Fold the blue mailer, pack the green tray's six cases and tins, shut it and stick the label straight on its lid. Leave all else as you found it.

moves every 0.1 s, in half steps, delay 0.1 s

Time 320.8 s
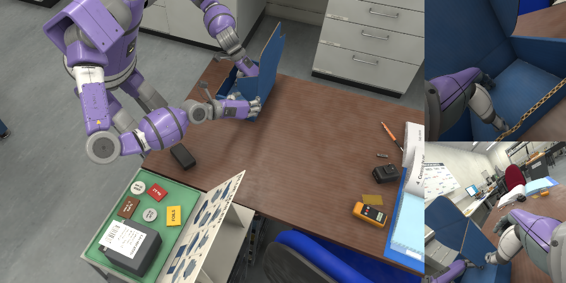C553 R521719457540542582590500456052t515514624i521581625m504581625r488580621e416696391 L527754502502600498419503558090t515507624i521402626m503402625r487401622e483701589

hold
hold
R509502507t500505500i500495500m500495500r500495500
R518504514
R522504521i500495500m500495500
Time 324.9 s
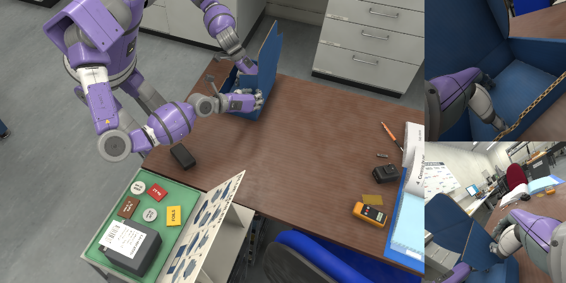C553 R525719463540542581590500456019t515533622i521566624m504566624r487568621e421700395 L527754502502600498418503558090t514507624i521402626m503402625r487401622e483701589

R476498481t500482502i500515501m500514501r500512501
R476498481t500488501i500507501r500509500
R476500479
R478502481
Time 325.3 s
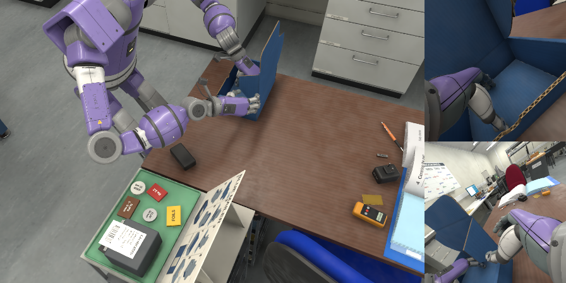C553 R521719460540542581590500456050t515515624i521581625m504579625r487580622e417698392 L527754502502600498418503558090t514507624i521402626m503402625r487401622e483701589

R486502486
R495502495t500499500
hold
hold
R482500502489498505500t500497500i500502500m500503500r500502500 L496486504500498502500t501495501i500503500m501502500r500507500
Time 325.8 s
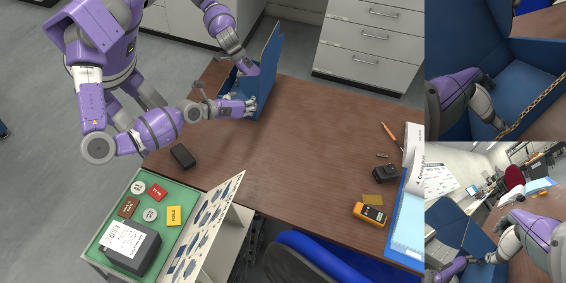C553 R518719457540542582590500456052t515513624i521581625m504580625r487581621e413696391 L527754502502600498418503558090t514507624i521402626m503402625r487401622e483701589

R463500504479496508500t500492500i500508500m500508500r500508500 L496458504500496502500t501485502i500508501m501505500
R455500507473494509500t500487500i500513500m500514500r500513500 L500432504498496498500t501474501i500514501m500509500e518474514
R457502509473494509500t500486500i500514500m500514500r500514500 L499428506498496500500t502467499i499518501m500511500r500503500
R460504511473494509500 L501430510498498502500t500506499i500496499m500502500
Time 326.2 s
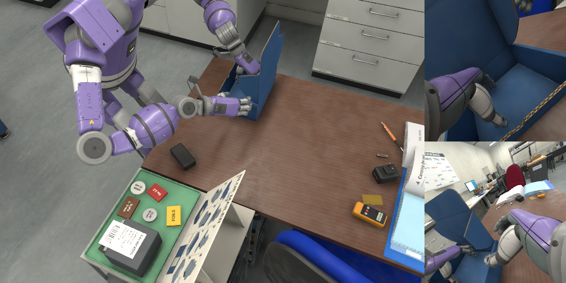C553 R512720458536554577591499459066t515507624i521588626m504587625r487588622e411693388 L527747503502600498417503556071t515493626i521409626m504406625r487408622e485699591

R464504516471494509500 L504432517495500505500t500512499i500496499m500504500r500506500
R467504522473492509500 L509438525493500507500t499511499i501499498m500507500r500511500
R471502527475492511500e529492497 L514448532491500507500t500497499i500508499m500511500r500511500
R472502529475492511500 L517462542483500510500t500492500i500510500m500505500r500505500
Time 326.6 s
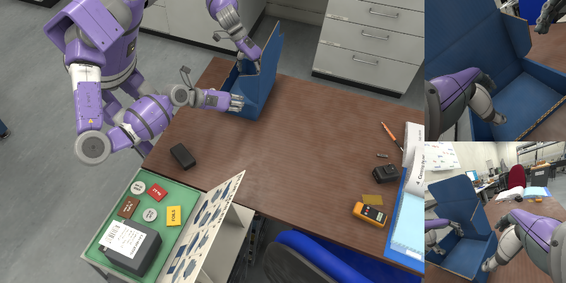C553 R503721461528571564593496464085t515497624i521597626m504597625r487597622e413691387 L528732507498600494417502555061t515491625i521414625m504416625r487416622e489686598

R472502531473492511500 L520474551474500513500t500496500i500505500m500504500r500503500
R476504529475492511500 L524484553472500513500t499500500i500501500m500501500
R481504526477494511500 L528486552473500511500t500489498i500506499m500505499e522306521
R485506524477494511500 L530490556472500513500t500499500i500502500m500501500
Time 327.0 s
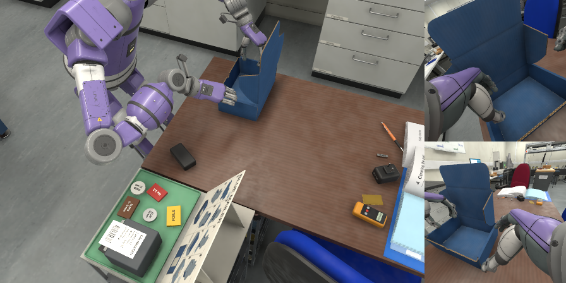C553 R498722466520583553595497468085t515497624i521597626m504597625r487597622e419691388 L531726515491598480416504555050t515486625i521421625m504421625r487421622e487666607

R489506527475494511500 L531490564470500515500t501494500i500505500m500503500
R498506538475494511500 L532492568468500514500t500504501i500498501m500499501
R508506549475494511500e591512551 L535494565468498514500
R518508556473496511500 L541496561468498514500i500498500m500499500
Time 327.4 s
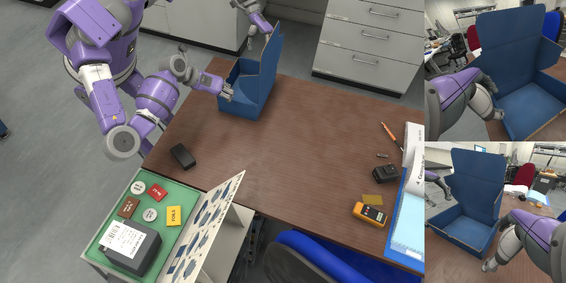C553 R495723472512592538596499472085t515497624i521597626m504597625r487597622e432694394 L537724527483590460416507554042t515481624i521424625m504423625r487421622e493633603

R524510555475496509500 L548496554470498515500
R525512557475496509500 L553498549470500515500
R527512558477498509500 L552500540470500515500
R534510552479498506500e570492573 L551502528470498517500
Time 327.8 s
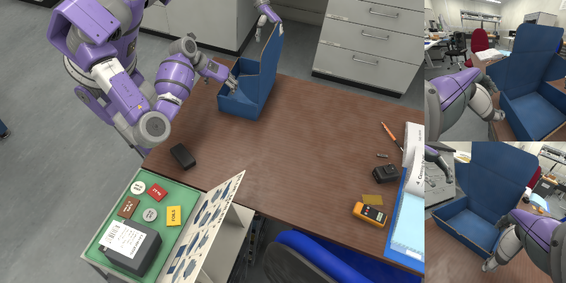C553 R500726484503598519597502475085t515497624i521597626m504597625r487597622e455697413 L548723539473575440414510551047t515484625i521423625m504422625r487421622e503632595

R545508542482500502500 L548502516470496517500
R554506524484500498500 L549500498474494517500
R555506513488500499500 L552498484480492518500
R554512506490500499500 L560498473484492518500
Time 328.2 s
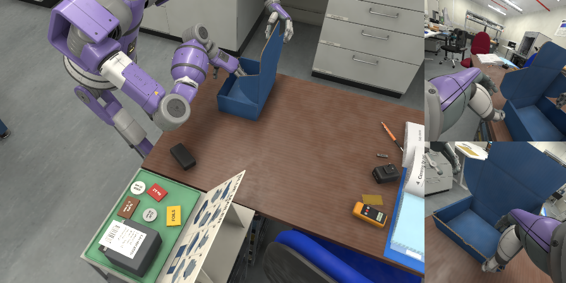C553 R510728491501600506597500476085t515497624i521597626m504597625r487597622e465694423 L558722540466558426412509547047t515484625i521423625m504422625r487421622e510643590

R552522506490500499500 L564500469486492516500
R542538505492500497500 L561500465488494517500e541532438
R530552505496500498500 L553500462488494517500
R520562504e495514509 L532498449491494511500
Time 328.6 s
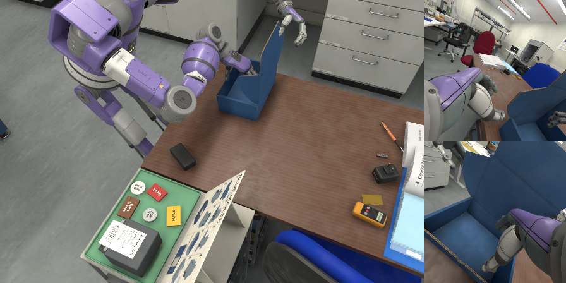C553 R520734492502600499597498475085t515497624i521597626m504597625r487597622e467694428 L570721533463545419409501542047t515484625i521422625m504422625r487421622e518650578

R516560502 L503498440
R508546501 L490494450
R502522500 L493496475500500500500
L498500496
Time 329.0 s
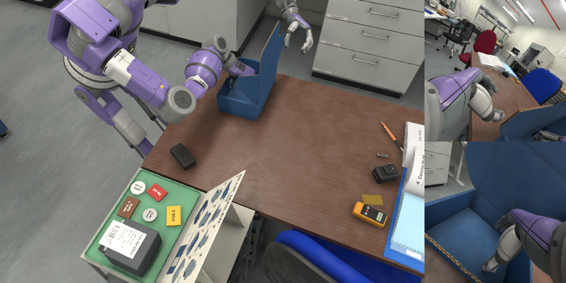C553 R522744492502600499597498475085t515497624i521597626m504597625r487597622e466696429 L572720523463542417408499540047t515484625i521422625m504422625r487421622e519649576

hold
hold
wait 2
R498500500 L500500502
hold
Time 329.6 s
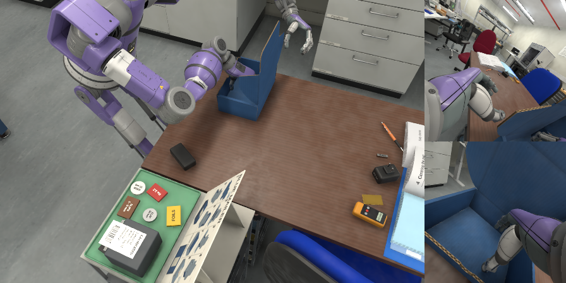C553 R522744492502600499597498475085t515497624i521597626m504597625r487597622e465697429 L572720523463542417409499540047t515484625i521422625m504422625r487421622e519649576

hold
R500502500
R500516500
R500532500
R500538500
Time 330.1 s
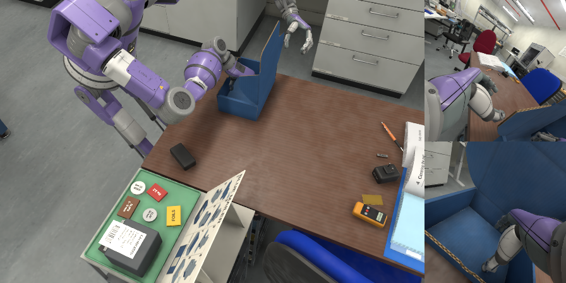C553 R522746492502600499597498475085t515497624i521597626m504597625r487597622e464698430 L572720523463542417409499540047t515484625i521422625m504422625r487421622e519649576

R500538500
R500538500e493508505
R500536500
R500524500
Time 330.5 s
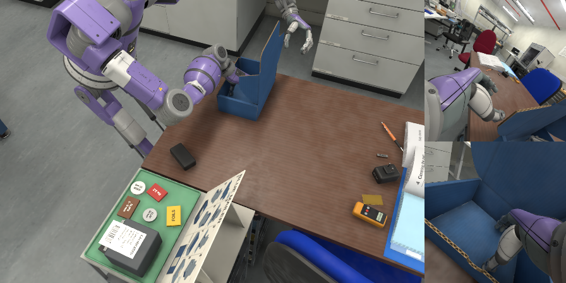C553 R522754492502600499597498475086t515496624i521597626m504597625r487597622e463700431 L572720523463542417409499540047t515484625i521422625m504422625r487421622e519649576

R496518500
hold
Rt502502501
Rt502503501m500500501 L500500502
L489502507
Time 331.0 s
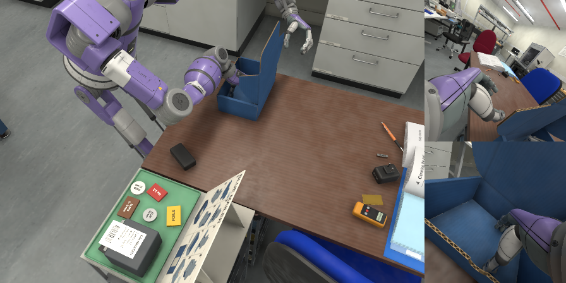C553 R523754493502600500597498475087t514495624i521597626m504597625r487597622e463700431 L572720523463542417409499540047t515484625i521422625m504422625r487421622e519649575

Rt503503501 L480504512
L475506511
Rm500500501 L473506509
Rt504504501 L471504505
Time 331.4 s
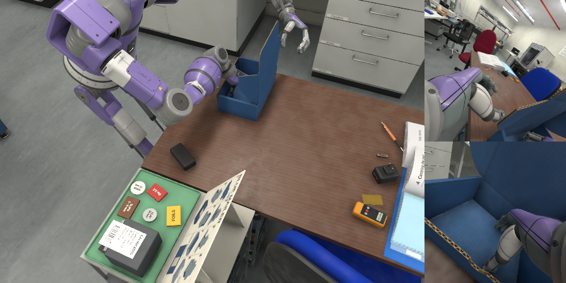C553 R523754493502600500597498476087t514496624i521597626m504597625r487597622e463700431 L568721525463542417408499540047t515484625i521422625m504422625r487421622e518648578

L471502503t500501499
L470502498
L470502495
Rt505504501 L471502491t501503500
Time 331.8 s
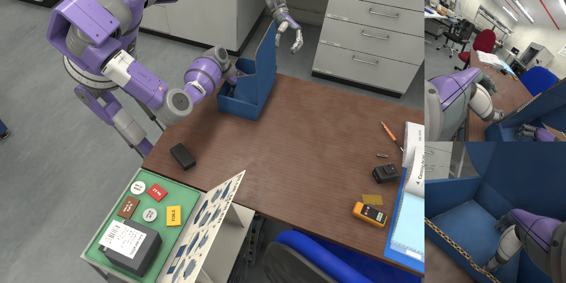C553 R523754493502600500597498476087t514496624i521597626m504597625r487597622e463700431 L562722526463542417408499540045t514482624i521422625m504422625r487421622e515646583

Rt505505501 L471502487
L474502485t501505501
L476502481t502505501
Rt506505501m501500502 L480500478t502505501
